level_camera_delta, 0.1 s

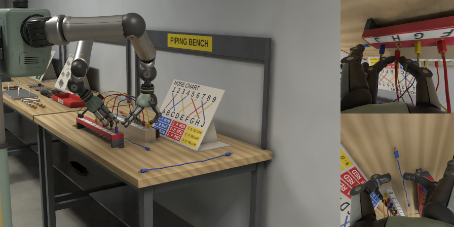R -105 491 2064, -4 100 6, -92 -1 -39, 24, tips 0 -22 129, 23 102 129, 0 20 131, -23 101 131. L -279 501 2176, 65 75 13, -24 3 97, 6, tips 0 12 144, 23 -78 145, 0 -12 146, -23 -77 145. Base. Camera 608, 0 21 98, 100 0 0

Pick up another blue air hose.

R501519495495488498499t500501500i500500499m500501500r500503497 L500500500500500500494t500476486i500500500m500537476r500499500 B500500500
